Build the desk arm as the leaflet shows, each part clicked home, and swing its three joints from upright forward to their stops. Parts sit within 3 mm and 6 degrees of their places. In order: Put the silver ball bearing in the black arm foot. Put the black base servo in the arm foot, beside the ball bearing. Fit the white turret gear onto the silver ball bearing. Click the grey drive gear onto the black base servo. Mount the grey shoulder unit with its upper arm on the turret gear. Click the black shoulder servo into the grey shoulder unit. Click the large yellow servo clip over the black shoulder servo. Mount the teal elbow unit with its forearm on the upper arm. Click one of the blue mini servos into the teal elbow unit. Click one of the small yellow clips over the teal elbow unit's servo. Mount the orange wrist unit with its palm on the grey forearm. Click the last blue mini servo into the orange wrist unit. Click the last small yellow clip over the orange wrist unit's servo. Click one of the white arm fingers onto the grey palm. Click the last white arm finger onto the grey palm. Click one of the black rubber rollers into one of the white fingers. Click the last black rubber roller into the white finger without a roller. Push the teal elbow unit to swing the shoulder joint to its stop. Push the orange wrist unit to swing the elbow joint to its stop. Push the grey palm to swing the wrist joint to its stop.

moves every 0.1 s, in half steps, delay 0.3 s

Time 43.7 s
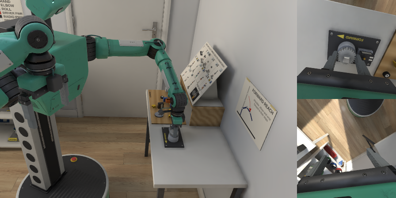C532 R442602379500600500539500592110e369589340 L551716503499600500495500600050e521623582

L497498503
hold
hold
L497498500
hold
hold
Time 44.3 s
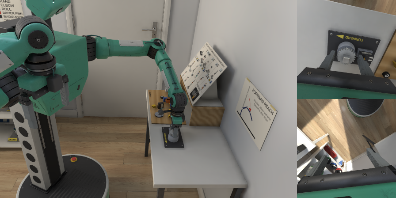C532 R443602379500600500539500592110e369589340 L551716503499600500495500600063e521623582

hold
L499478501
L497460506
L493450521
L486454542
L478474572
L470496597500502500500e458492586
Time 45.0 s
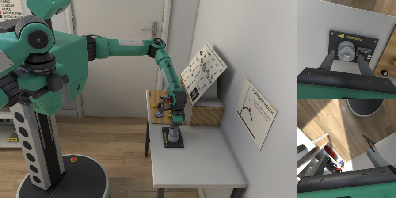C532 R443602379500600500539500592110e369589340 L551712503499600500495500600063e520621584

L464508614e449494593
L463510619500502500500e440500593
L461510617e433502592
L461512617e427504586
L464512612500502500500e426502579
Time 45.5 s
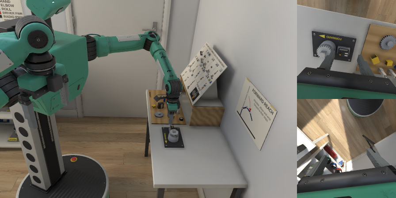C532 R443602379500600500539500592110e369589340 L545707523500600500496500600063e511618603

L467514600
L477520568
L488524537
L494516514501500501500
hold
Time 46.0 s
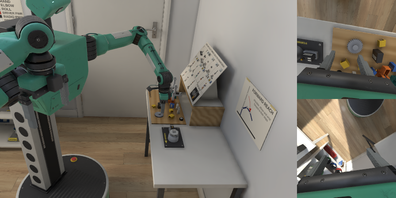C532 R443602379500600500539500592110e369589340 L536711553500600499497501600063e491618627

hold
hold
hold
L500500500
L500500497
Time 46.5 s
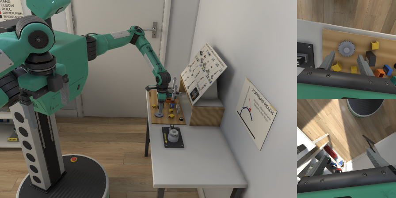C532 R443602379500600500539500592110e369589340 L534714558499600500497500600063e488619629

L499498499
hold
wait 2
L497510500500500500469
L496524501
L496536501
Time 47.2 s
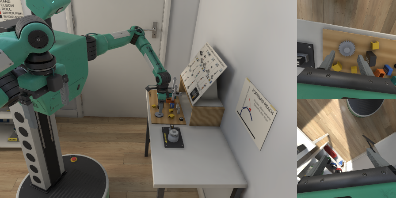C532 R443602379500600500539500592110e369589340 L534714558499600500497500600063e488619629

L497540503
L496532501
L496520501
L499508501
hold
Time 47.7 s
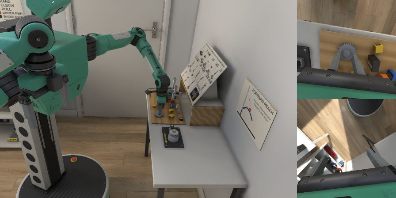C532 R443602379500600500539500592110e369589340 L534721558499600500497500600032e490621627

hold
hold
L499498499500500500468
hold
hold
L499498501
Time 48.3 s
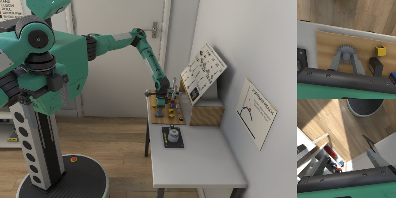C532 R443602379500600500539500592110e369589340 L534724558499600500497500600032e491622626

hold
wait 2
L499480499
L501462493
L510456473
L520458446e536486471
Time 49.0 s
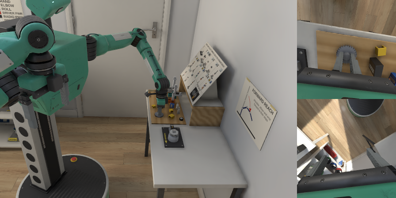C532 R443602379500600500539500592110e369589340 L534724558499600500497500600018e491622626

L532464418500498500500
L540468398
L543470390
L542470391
L539474400499498499500e561490411
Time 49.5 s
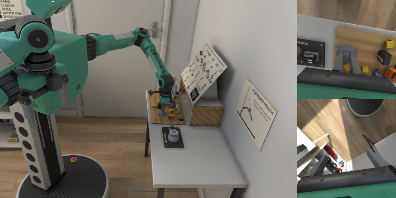C532 R443602379500600500539500592110e369589340 L539714545499600500496500600018e497619621

L533480411e549494421
L524496439e533502442
L512512469
L504512490
hold
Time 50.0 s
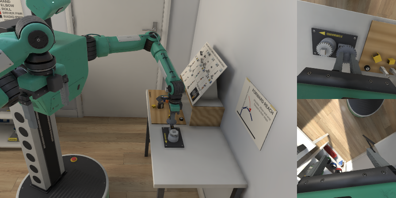C532 R443602379500600500539500592110e369589340 L549708518499600500495500600018e513618599

L499498501
hold
hold
L499502501500498500500
L500506500
L500508500
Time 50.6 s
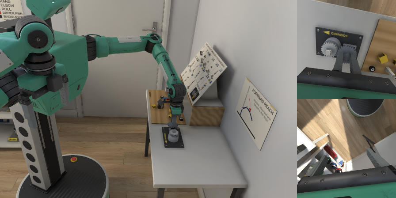C532 R443602379500600500539500592110e369589340 L551710516499600500495500600018e516619595

L499508501
L499508501
L499510501
hold
hold
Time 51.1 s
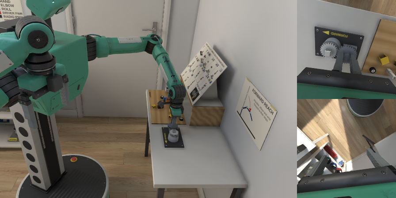C532 R443602379500600500539500592110e369589340 L551712515499600500494500600018e516620594

hold
L499502501
L499506501
L497510500
L497514500
L497518500
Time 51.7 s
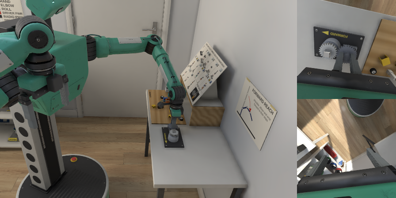C532 R443602379500600500539500592110e369589340 L551714516499600500494500600018e516621594

L499522501500500500500
L499524501
L497520500
L497510500
L497500500
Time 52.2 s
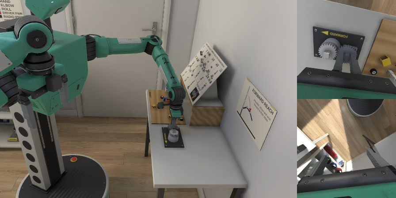C532 R442602379500600500539500592110e369589340 L551714515500600500494500600018e516622593

L497498500
hold
L497498500
hold
L497498500500500500510
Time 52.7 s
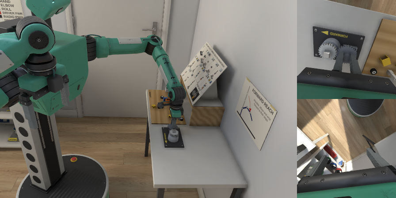C532 R443602379500600500539500592110e369589340 L551714515499600501494499600018e516622593

L497498500500500500508
hold
hold
hold
hold
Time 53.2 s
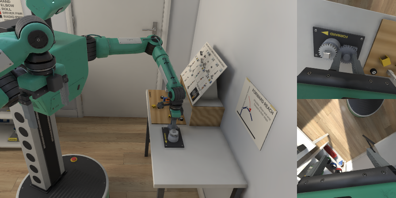C532 R443602379500600500539500592110e369589340 L551714515500600501494499600026e516621593

L500498500
L500494500
L499476501
L499458507
L501444527e489472525
L504442552
L505454585
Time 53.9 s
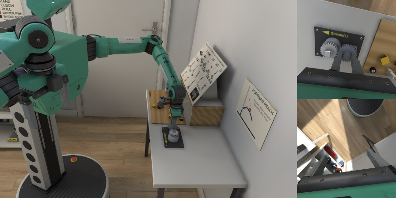C532 R443602379500600500539500592110e369589340 L551711515500600500494500600026e516621594

L508472613
L511480627
L511482630e437496576
L509480629e437494567
L509480626e439498560
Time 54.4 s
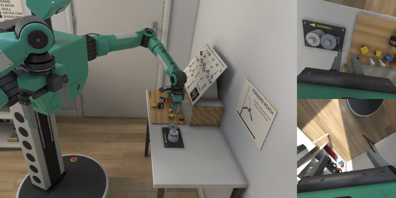C532 R443602379500600500539500592110e369589340 L553700536500600500494500600026e507616609

L511480627e440504553
L509480629e440500545
L509480629e446504542
L509480629
L508480627
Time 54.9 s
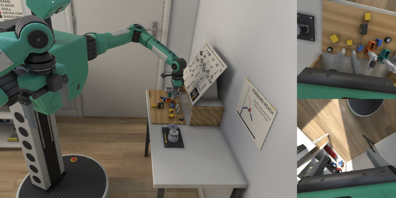C532 R443602379500600500539500592110e369589340 L556695570500600500494500600026e490615628

L509480626
L511478627
L509480626501500501500
L508482619
L508488608
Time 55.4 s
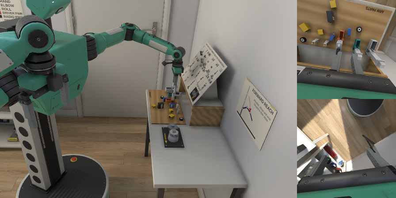C532 R443602379500600500539500592110e369589340 L560690605500600499494501600026e475617638

L505502574
L503514540
L500512514
L497504503
L497498500
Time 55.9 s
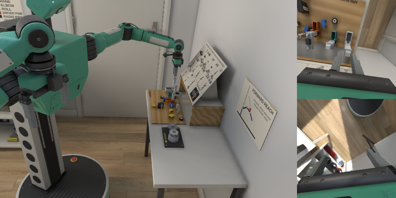C532 R443602379500600500539500592110e369589340 L562688631499600499494501600026e471618640

hold
L499498499
L501510496
L506522494
L504524496
L500518497
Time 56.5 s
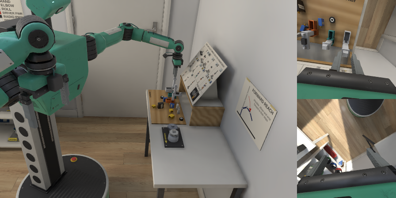C532 R443602379500600500539500592110e369589340 L562690632499600500494500600026e471618640

L497510500
hold
hold
hold
hold
